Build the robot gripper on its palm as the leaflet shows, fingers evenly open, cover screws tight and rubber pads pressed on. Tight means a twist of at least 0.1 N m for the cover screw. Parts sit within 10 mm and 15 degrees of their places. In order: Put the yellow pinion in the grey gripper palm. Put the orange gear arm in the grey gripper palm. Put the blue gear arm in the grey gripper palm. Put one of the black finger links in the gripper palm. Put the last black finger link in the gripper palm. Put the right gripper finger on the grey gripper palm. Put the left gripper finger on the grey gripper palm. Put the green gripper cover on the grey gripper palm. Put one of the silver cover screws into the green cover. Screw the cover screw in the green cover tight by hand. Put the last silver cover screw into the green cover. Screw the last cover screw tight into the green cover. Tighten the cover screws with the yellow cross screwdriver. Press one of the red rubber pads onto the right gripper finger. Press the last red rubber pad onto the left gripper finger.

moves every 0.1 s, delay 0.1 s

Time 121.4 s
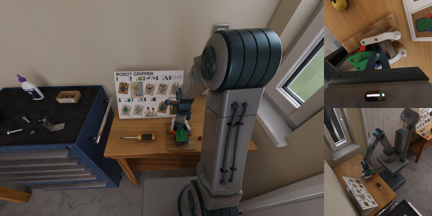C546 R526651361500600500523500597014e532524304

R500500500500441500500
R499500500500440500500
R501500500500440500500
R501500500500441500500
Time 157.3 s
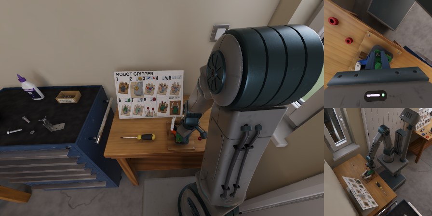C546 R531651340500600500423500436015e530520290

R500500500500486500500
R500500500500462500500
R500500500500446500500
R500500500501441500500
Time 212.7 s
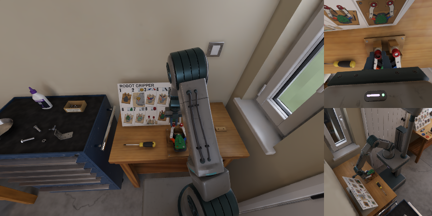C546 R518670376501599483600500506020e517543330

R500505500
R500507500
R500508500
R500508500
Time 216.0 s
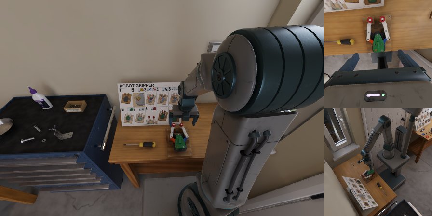C546 R526637353500600500600500506110e531519287

hold
hold
hold
hold
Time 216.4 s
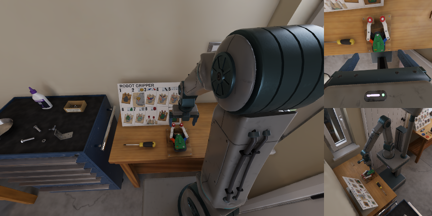C546 R526637353500600500600500506110e531519287

hold
hold
hold
hold
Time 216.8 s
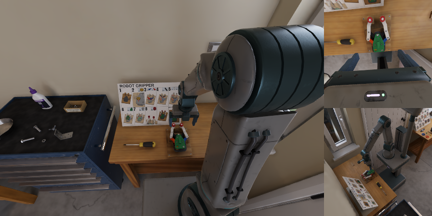C546 R526637353500600500600500506110e531519287

done
